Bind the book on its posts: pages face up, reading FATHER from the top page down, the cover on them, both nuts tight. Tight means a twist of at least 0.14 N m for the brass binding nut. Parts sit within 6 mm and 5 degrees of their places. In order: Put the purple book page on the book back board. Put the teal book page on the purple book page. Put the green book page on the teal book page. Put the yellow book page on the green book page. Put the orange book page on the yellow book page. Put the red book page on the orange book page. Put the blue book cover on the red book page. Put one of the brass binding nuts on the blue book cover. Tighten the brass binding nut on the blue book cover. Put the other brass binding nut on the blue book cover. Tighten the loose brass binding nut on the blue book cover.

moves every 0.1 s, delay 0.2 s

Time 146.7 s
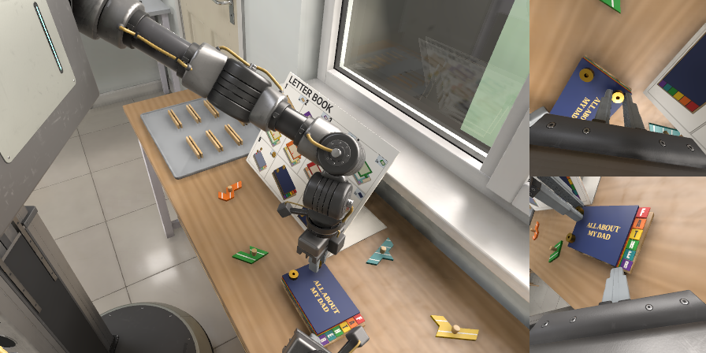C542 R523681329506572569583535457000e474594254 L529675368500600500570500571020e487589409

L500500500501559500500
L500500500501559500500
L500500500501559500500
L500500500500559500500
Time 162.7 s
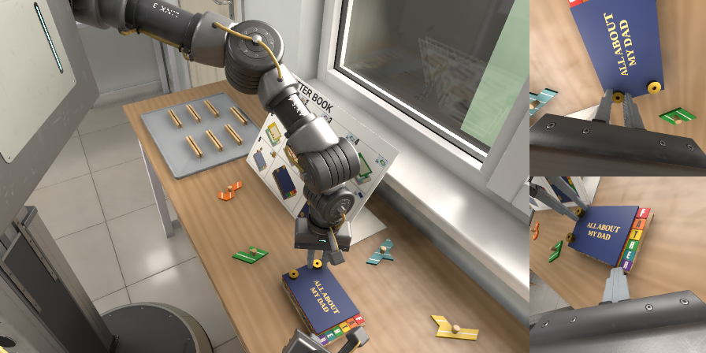C542 R523681329506572569583535457000e474594254 L529676369500600500400500510020e494572406

hold
hold
L500500500
hold
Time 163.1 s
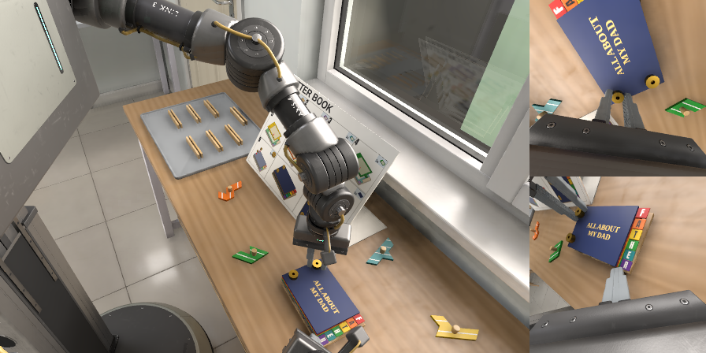C542 R523681329506572569583535457000e474594254 L529676369500600500403500524020e494570406

L500500500500488500515
L500500500500466500509
L500500500500450500500
L500500500500443500500
L500500500500443500500
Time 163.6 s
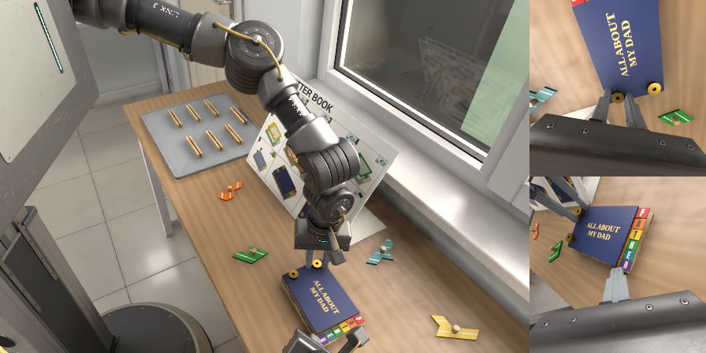C542 R523681329506572569583535457000e474594254 L528676368500600500400500494033e494572406

L500500500501442500500
L500500500501442500500
L500500500501443499500
L500500500500443499500
